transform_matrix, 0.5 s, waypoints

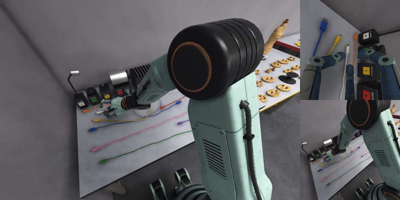R 497 263 84, 49 68 -54, 86 -28 42, 31, tips 0 -21 147, 25 14 147, -18 10 146. Base. Camera 53 181 593, 62 -24 -75, -37 -93 0
matrix: -0.136 0.863 0.487 0.497 0.675 -0.279 0.683 0.263 0.725 0.422 -0.544 0.084; gripper: 0.031; thumb: 0.000 -0.021 0.147; index: 0.025 0.014 0.147; middle: -0.018 0.010 0.146
base: 0.000 0.000 0.000

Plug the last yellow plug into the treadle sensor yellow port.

matrix: -0.296 0.909 0.294 0.493 0.619 -0.052 0.784 0.327 0.728 0.414 -0.547 0.047; middle: -0.019 0.011 0.147
